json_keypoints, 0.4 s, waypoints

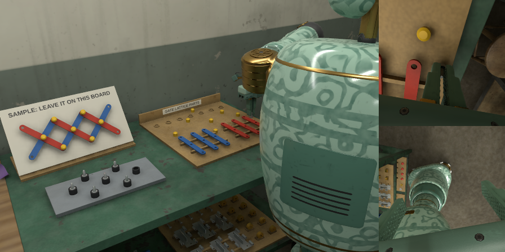R 344 -201 332, 0 0 -100, 0 -100 0, 110. L 474 455 34, 0 0 -100, 93 -37 0, 7. Base. Camera -804 -140 628, 74 53 -42, 57 -82 -3
{"right": {"points": [344.3, -201.3, 451.6, 344.1, -136.3, 331.6, 344.2, -266.3, 331.6]}, "left": {"points": [474.4, 455.5, 154.4, 486.5, 450.2, 34.4, 461.8, 460.2, 34.4]}, "base": [0.0, 0.0, 0.000]}

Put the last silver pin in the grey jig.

{"right": {"points": [344.3, -201.2, 451.6, 344.2, -136.2, 331.6, 344.2, -266.2, 331.6]}, "left": {"points": [473.4, 455.7, 171.9, 484.7, 450.8, 51.9, 461.9, 460.0, 51.9]}}
